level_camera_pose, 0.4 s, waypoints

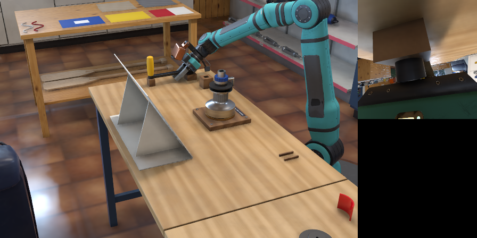R -25 807 1963, -71 65 -27, 36 0 -93, 24. Camera 1648, -1 47 88, 100 2 0
R494702741429565473536500407024

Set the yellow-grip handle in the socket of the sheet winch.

R494699741428564473536500407000
